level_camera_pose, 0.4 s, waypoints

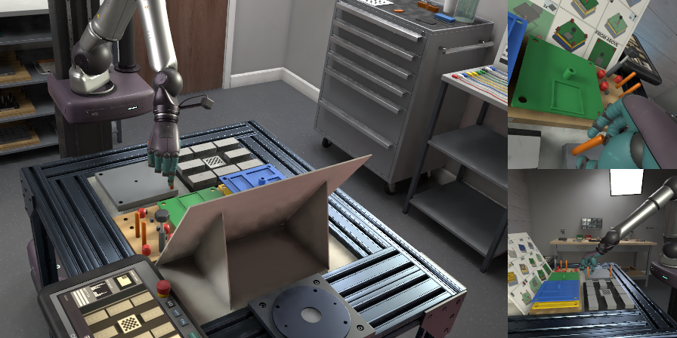R -140 742 1106, 0 100 -8, 10 -8 -99, 14, tips 15 26 124, 15 67 125, 6 43 74, -10 40 66, -22 39 60. Base. Camera 1643, 5 53 84, 100 -9 0
R465686527500600492510492401014t500500500i500500500m500500500r500500500l500500500 B500500500

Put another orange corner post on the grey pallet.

R464672524500600493508493401014
